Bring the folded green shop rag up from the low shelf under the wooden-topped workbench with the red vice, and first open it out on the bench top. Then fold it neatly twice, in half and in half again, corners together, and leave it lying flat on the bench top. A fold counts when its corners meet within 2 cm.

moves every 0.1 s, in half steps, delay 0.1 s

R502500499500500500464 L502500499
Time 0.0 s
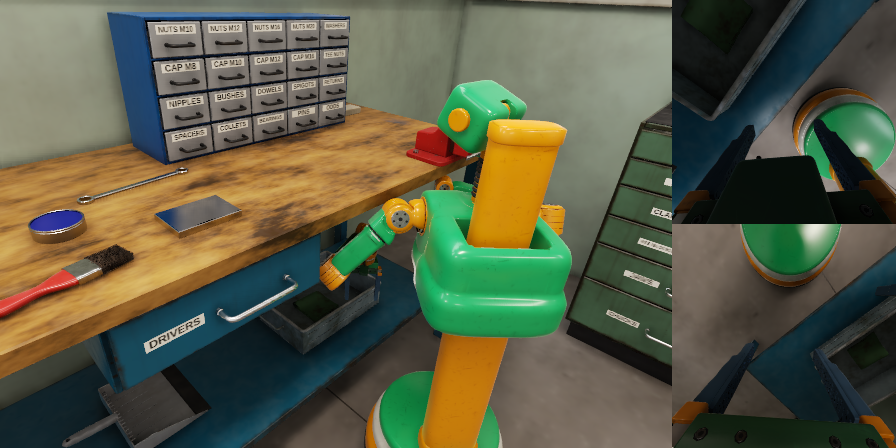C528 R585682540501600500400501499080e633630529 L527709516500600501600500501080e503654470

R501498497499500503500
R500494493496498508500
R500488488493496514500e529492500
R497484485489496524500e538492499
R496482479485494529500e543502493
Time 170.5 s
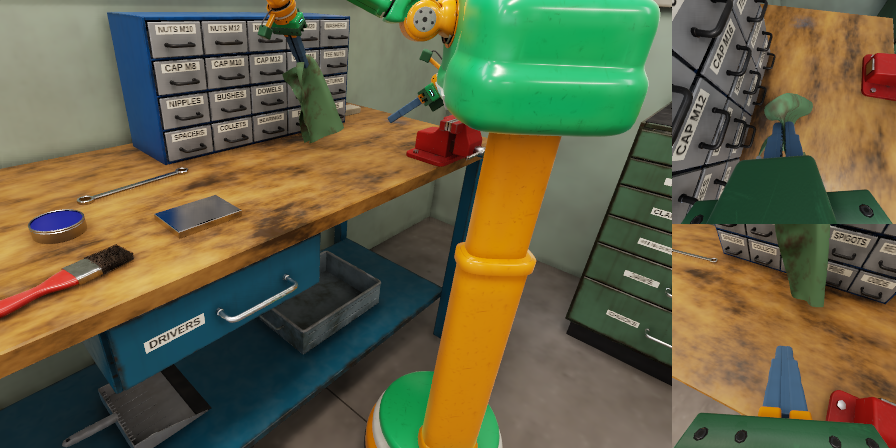C528 R537570524430564532542500591000e627542519 L479541555528582550588500452004e491486482

hold
hold
L502498492498500501500
L498498487495500503500
L494498480492500505500
L490498473487500506500
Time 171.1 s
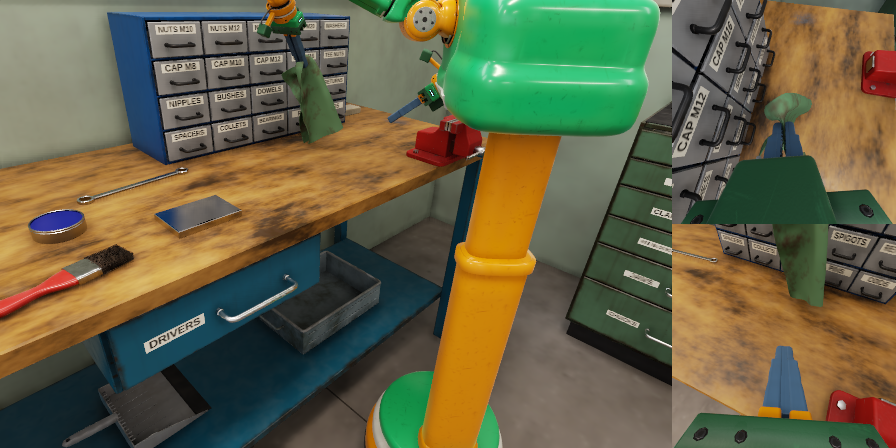C528 R537570524430564532542500591000e627542519 L479541553526584548588500452004e492485482

L486498471486500507500
L486498471487500509500
L487498470487500509500
L487496470486500507500
L487496470486500507500
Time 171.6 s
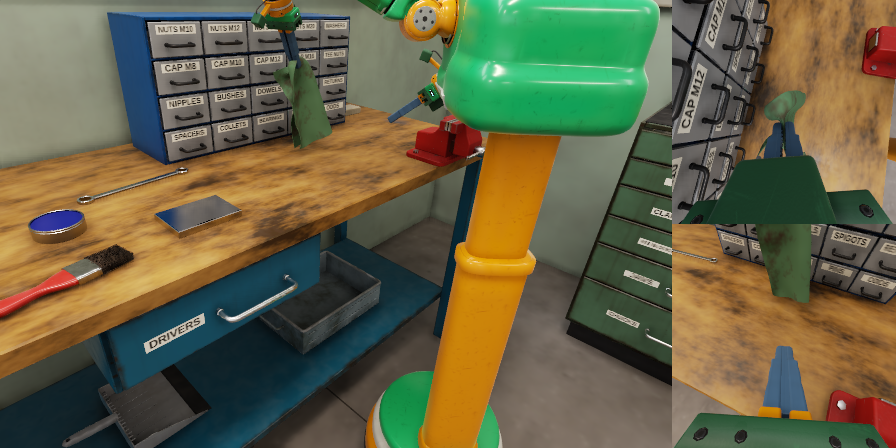C528 R537570524430564532542500591000e627542519 L474541546520590538588500453004e493482483

L490498473487500509500
L493498478490500507500
L496498483493500504500
hold
hold
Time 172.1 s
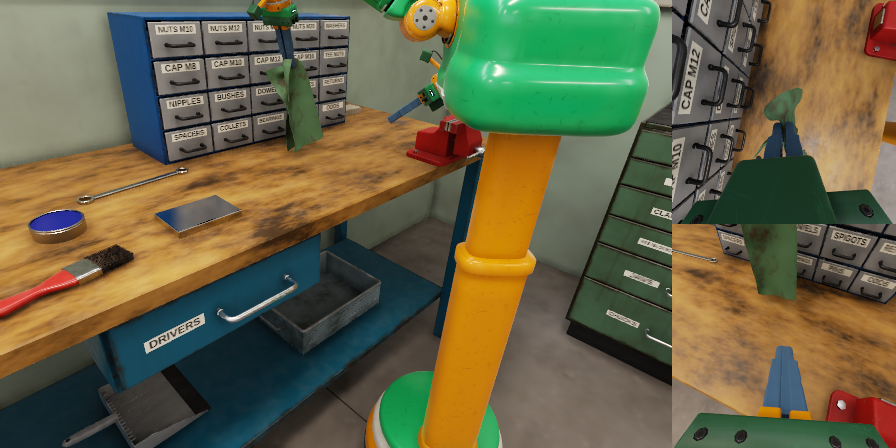C528 R537570524430564532542500591000e627542519 L471540541515594529588500453004e495480484

hold
hold
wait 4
L505504497
L508512495
L514522493
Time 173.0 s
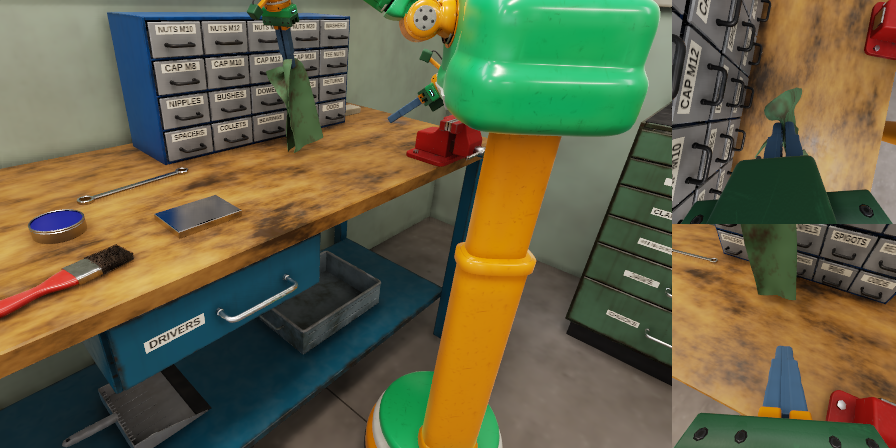C528 R537570524430564532542500591000e627542519 L471541541515595529588500452004e495480484

L519528490
L526528485e495502482
L532526484e497500481
L538524482e501494480
L543524479
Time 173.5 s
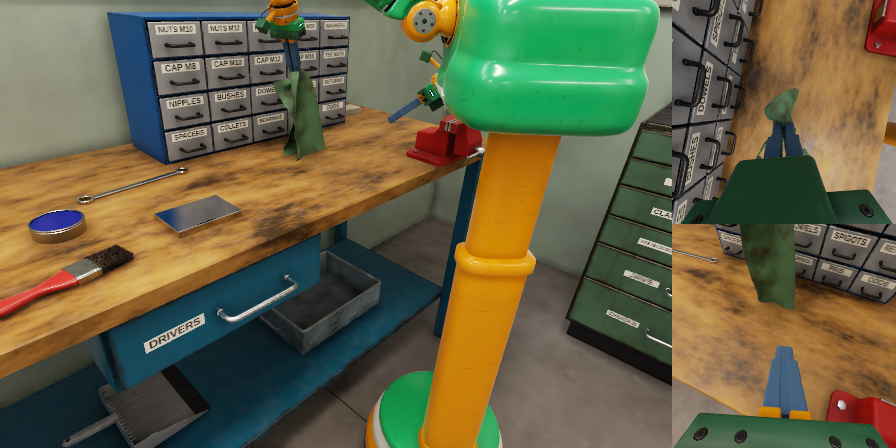C528 R537570524430564532541500591000e627542519 L476548539515594529588501453004e494480479

L547524476
L548524475
L551526476
L551526476
L552528473
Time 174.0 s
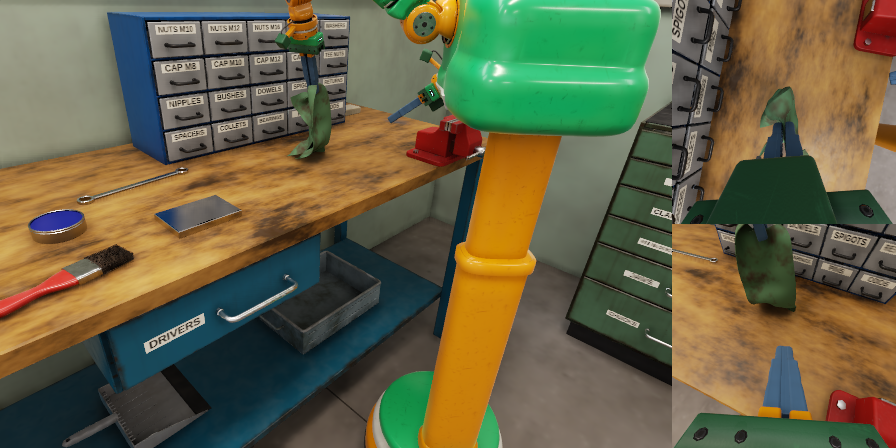C528 R537570524430564532542500591000e627542519 L488555534515595529588501453004e497475474

L550528474499502498500
L550530477
L550530477
L547532476
L545534478
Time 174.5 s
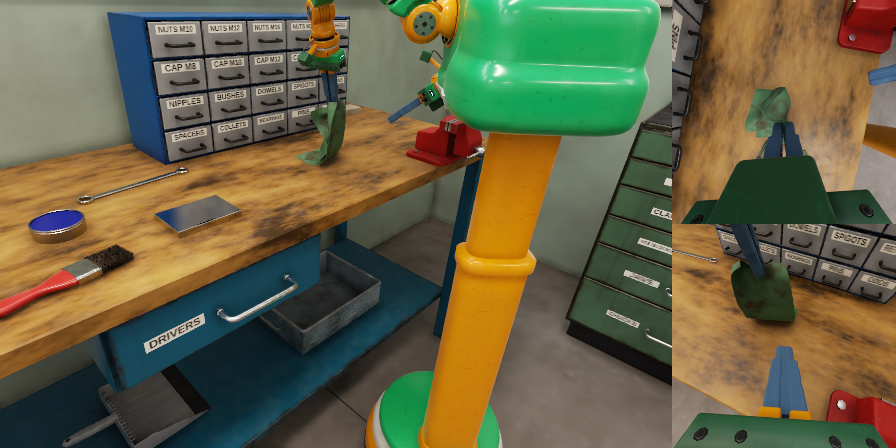C528 R537570524430564532542500591000e627542519 L501564528515595529588500453004e500472475

L545536478
R501500497 L543538479
L540538481
L534538482
L526536485
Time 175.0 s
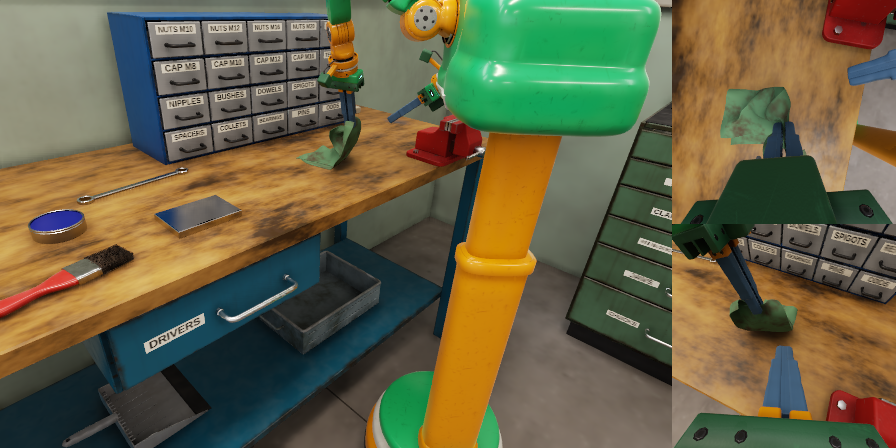C528 R537570523430564532542500591000e627542519 L512574523515595528588500453004e502471485

L519534490
L513524494
L508516495
hold
L502502496
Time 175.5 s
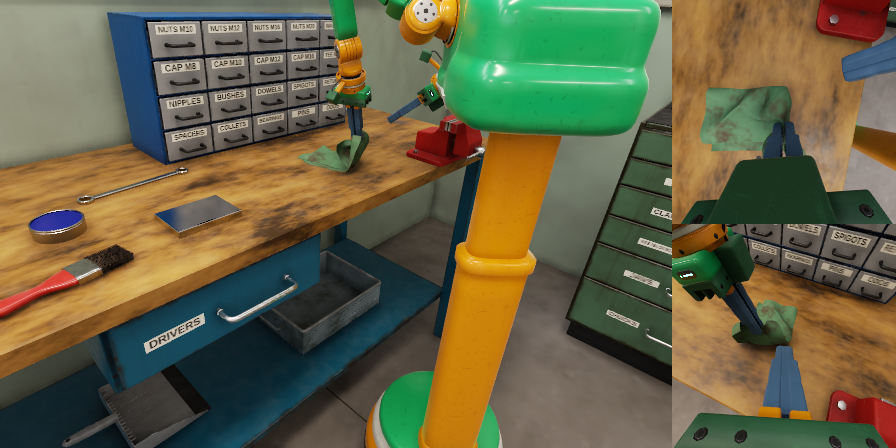C528 R537570523430564532542500591000e627542519 L517582521516595528588500452004e501476495

hold
hold
hold
Le495502492
Le489506483
L504498499e484506479
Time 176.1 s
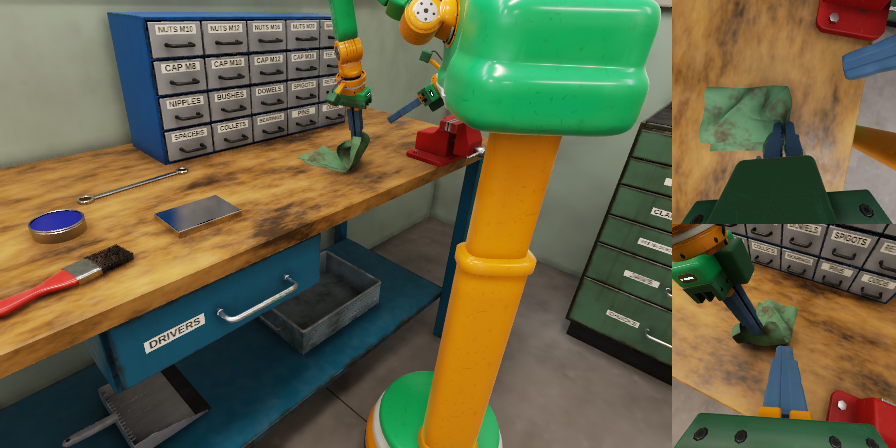C528 R537570524430564532542500591000e627542519 L517582521515595528588500452004e501476495

Le485508481
hold
L503500498502500499500e489508483
Le487510480
Le488510482
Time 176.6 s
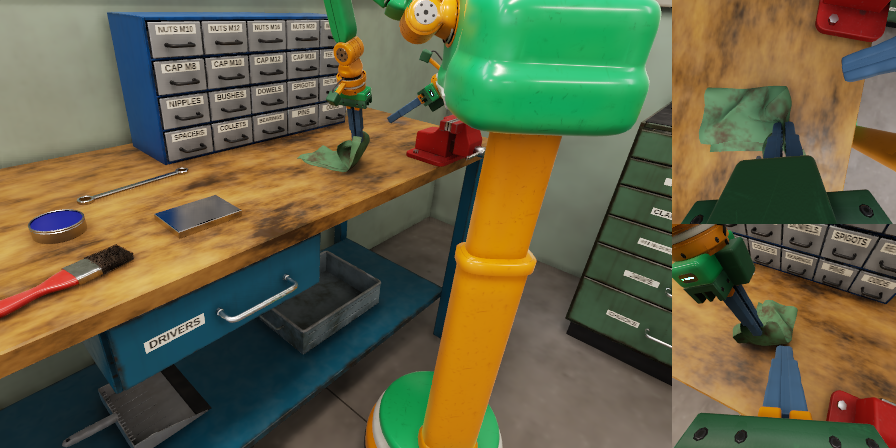C528 R537570523430564532541500591000e627542519 L517582521516595528588500452004e498478490

L502500499e491508482
Le490510481
Le487512477
L502498499e485516474
L502500499501500502500e483520470
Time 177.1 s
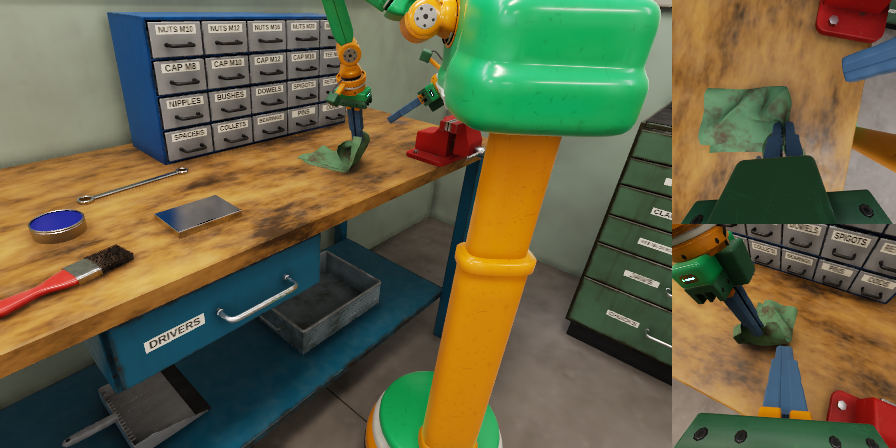C528 R537570523430564532541500591000e627542519 L517582521516595528588500453004e495481485

Le481528464
L503500498e481532457
Le490520478
hold
hold
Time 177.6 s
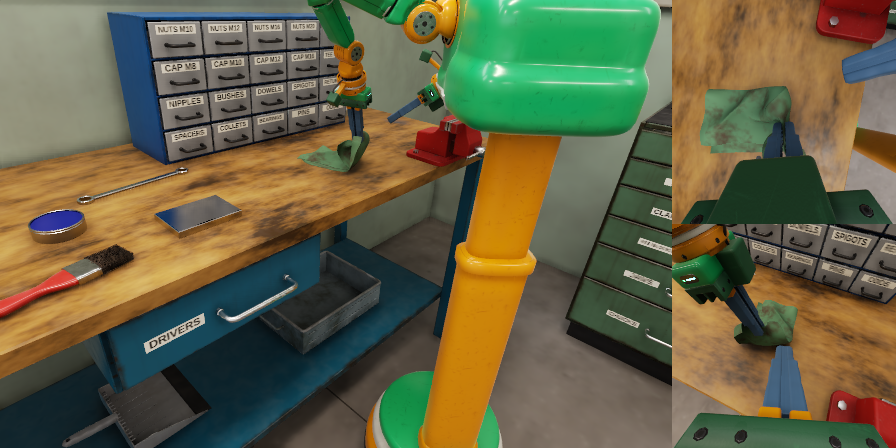C528 R537570523430564532541500591000e627542519 L517582521515595529588500453004e491487476

L503500498
hold
L498500501
L492498505
L483498514
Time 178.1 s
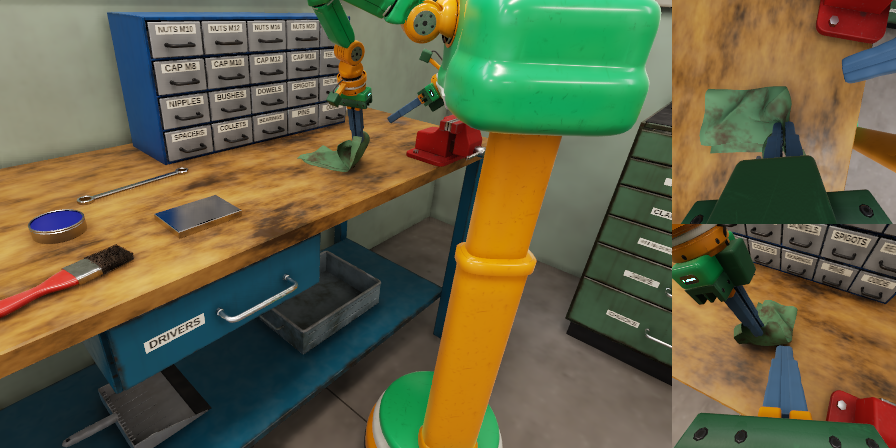C528 R537570523430564532542500591000e627542519 L516582521515595529588500453004e491487476

L474498522e505490518
L465500528e504494521
L462500530e499504510
L463502531e492520498
L463506531e487530494
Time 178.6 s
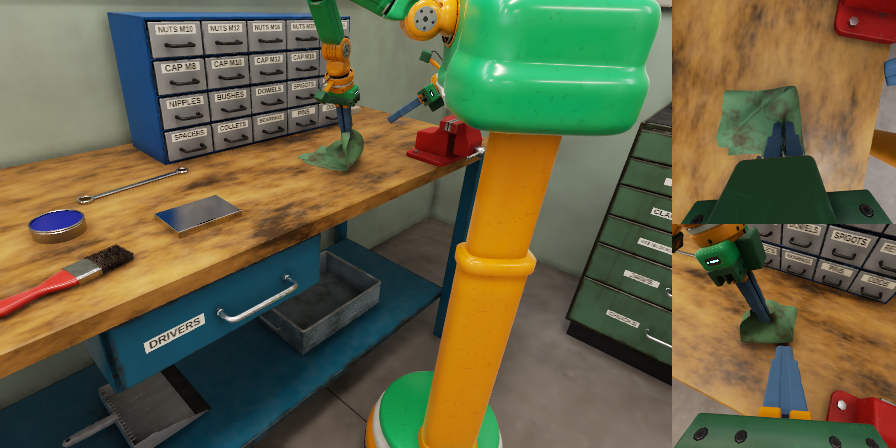C528 R537570524430564532542500591000e627542519 L509583527516595528588499452004e491486481

L465510528
L465514523
L468514521
L473514518
L481512510
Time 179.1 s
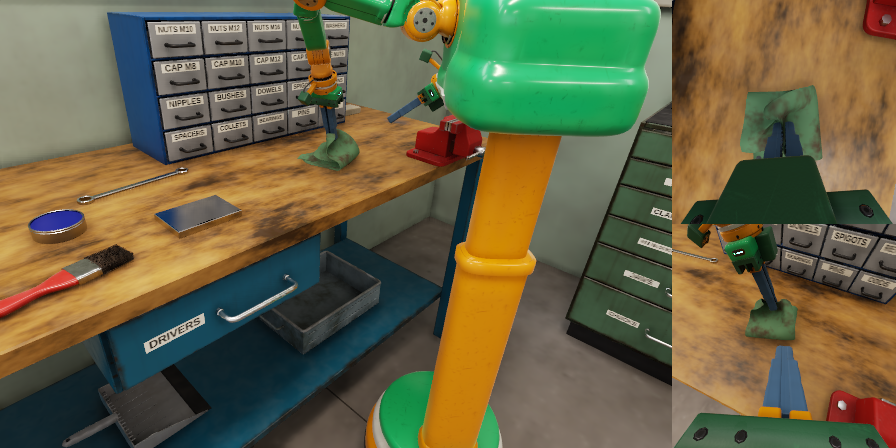C528 R537570523430564532542500591000e627542519 L499585535517594528588499452004e488495480

L487508506
L494504502
hold
hold
hold
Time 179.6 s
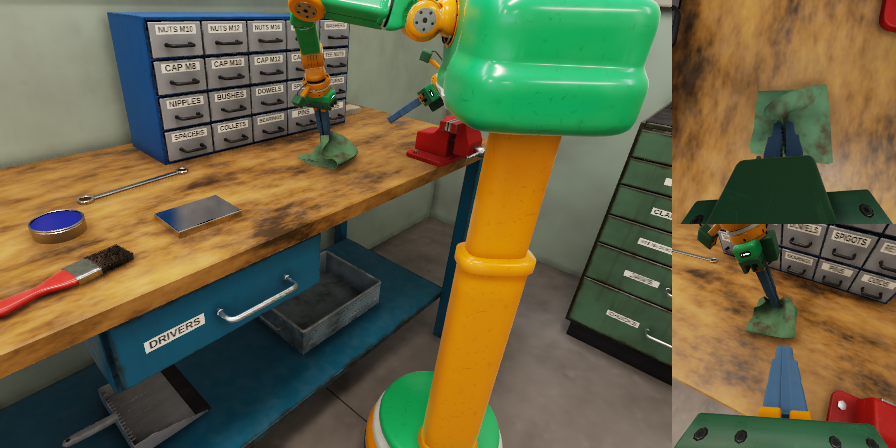C528 R537570523430564532542500591000e627542519 L496587537516594529588500452004e487499480

L497502499
L491504504
L485508510
L481512515
L478514514501500502500
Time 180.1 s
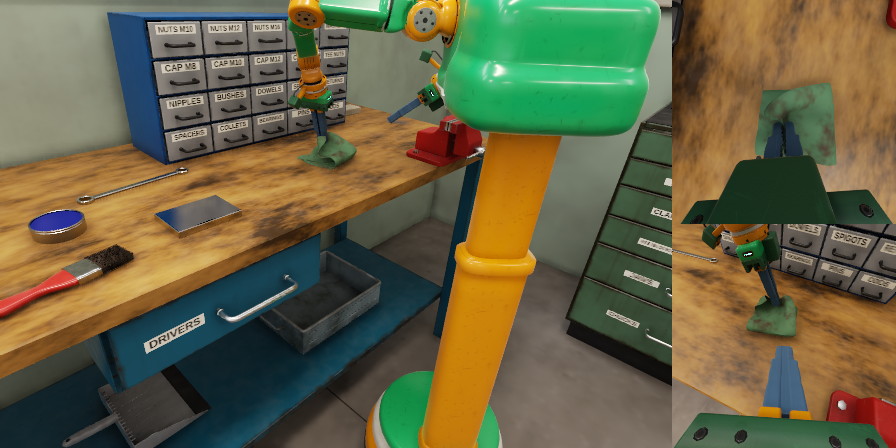C528 R537570523430564532542500591000e627542519 L493589539516594528588499452004e487503480

L480516513
L485518510
L492518505
L497516502
L501514497
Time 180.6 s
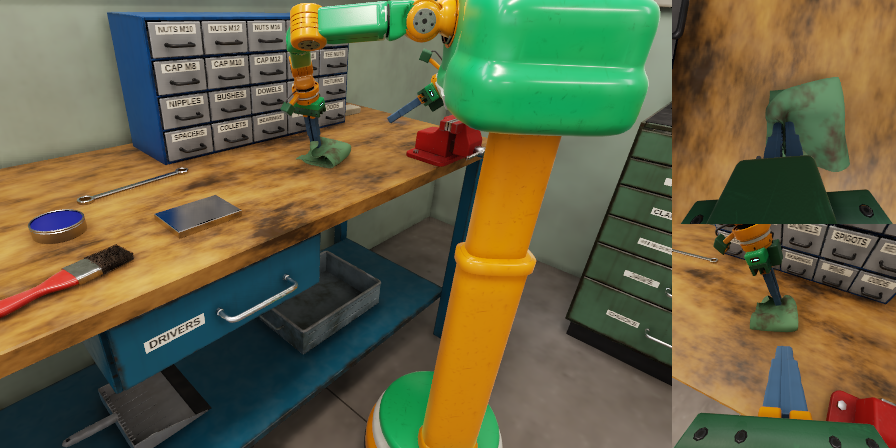C528 R537570523430564532542500591000e627542519 L489594542516594529588500452004e487514480

L502510496
L502506496
L503502498
hold
hold
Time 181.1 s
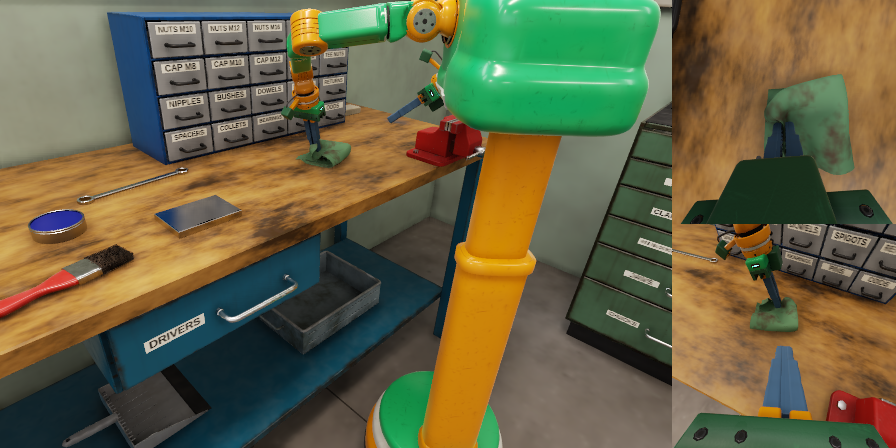C528 R537570523430564532542500591000e627542519 L489596542516594529588500452004e487516480

hold
L504500492
L508502490
L510502489498500501500
L507502488498500501510
L504502492500500500508
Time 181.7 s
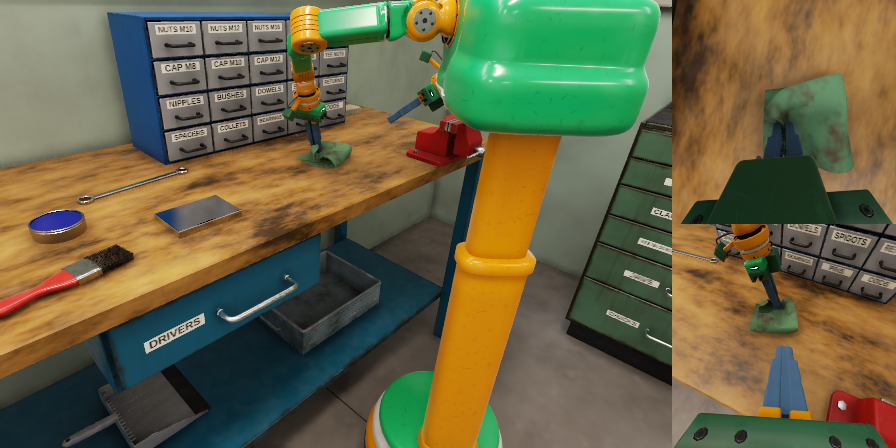C528 R537570523430564532542500591000e627542519 L489597541515595529588500452004e487515479

L502500496500500500522
L499498498
L499496498500500500517
L499490498
L499482498
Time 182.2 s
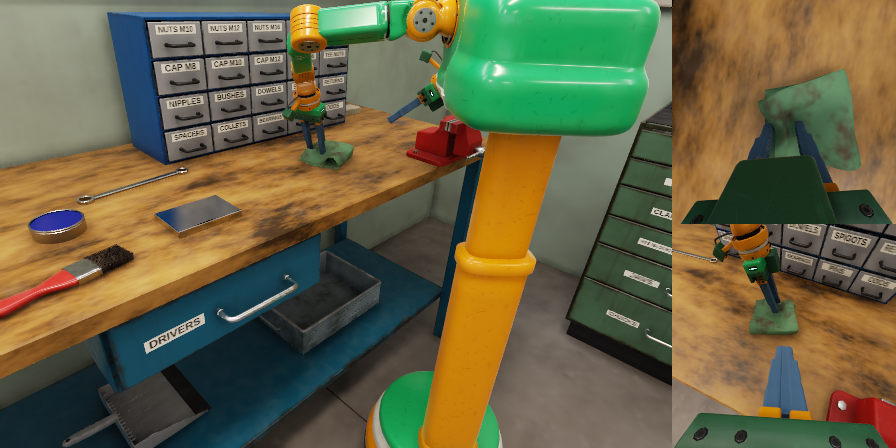C528 R537570523430564532542500591000e627542519 L489597540515595528588500452030e487514479

L496472493
L493460490
L488454486
L486454485
L490464488
